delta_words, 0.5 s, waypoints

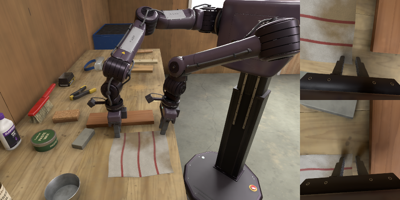R -143 525 610, 0 100 0, -7 0 100, 30. L 45 524 624, -20 98 -2, -7 0 100, 30. Camera 539, -1 52 85, 100 1 0

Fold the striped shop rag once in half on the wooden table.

R down 2 tipaway 0 close 30 L down 2 tipaway 0 close 30
